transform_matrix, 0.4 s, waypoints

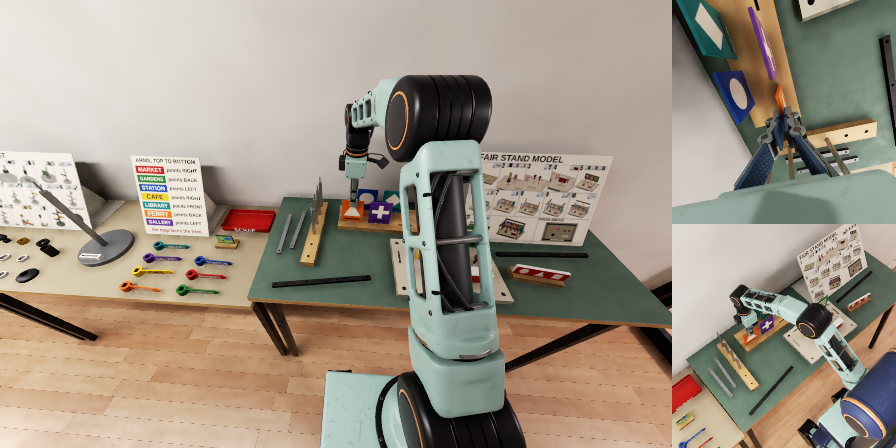R 604 117 117, 0 0 -100, -100 5 0, 4. Base. Camera 1 140 618, 70 4 -72, 6 -100 0
matrix: -0.048 -0.999 0.005 0.604 -0.999 0.048 0.000 0.117 0.000 -0.005 -1.000 0.117; gripper: 0.004
base: 0.000 0.000 0.000

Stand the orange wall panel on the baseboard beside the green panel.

matrix: -0.048 -0.999 0.005 0.604 -0.999 0.048 0.000 0.117 0.000 -0.005 -1.000 0.143; gripper: 0.000
